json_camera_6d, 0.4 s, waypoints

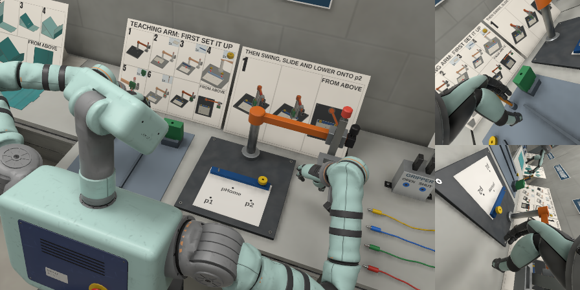R 266 107 1093, 24 43 87, -74 -50 45, 43, tips 13 11 104, 17 67 106, 4 67 105. L -244 -84 1211, 4 76 65, -62 53 -58, 39, tips 13 -14 105, 18 -65 105, 4 -65 105. Base. Camera 1753, 6 -71 -70
{"right": {"position": [0.266, 0.107, 1.093], "rotation": [-0.627, 0.753, -0.197, -0.741, -0.500, 0.448], "gripper": 0.043, "thumb": [0.013, 0.011, 0.104], "index": [0.017, 0.067, 0.106], "middle": [0.004, 0.067, 0.105]}, "left": {"position": [-0.244, -0.084, 1.211], "rotation": [0.786, 0.378, -0.490, -0.617, 0.526, -0.585], "gripper": 0.039, "thumb": [0.013, -0.014, 0.105], "index": [0.018, -0.065, 0.105], "middle": [0.004, -0.065, 0.105]}, "base": [0.000, 0.000, 0.000]}

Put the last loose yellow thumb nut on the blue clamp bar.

{"right": {"position": [0.265, 0.107, 1.093], "rotation": [-0.627, 0.754, -0.196, -0.741, -0.499, 0.449], "gripper": 0.043, "thumb": [0.013, 0.012, 0.104], "index": [0.017, 0.067, 0.106], "middle": [0.004, 0.067, 0.105]}, "left": {"position": [-0.334, -0.128, 1.275], "rotation": [0.882, 0.274, -0.383, -0.468, 0.600, -0.649], "gripper": 0.040, "thumb": [0.012, -0.014, 0.105], "index": [0.018, -0.065, 0.106], "middle": [0.004, -0.065, 0.105]}, "base": [0.000, 0.000, 0.000]}
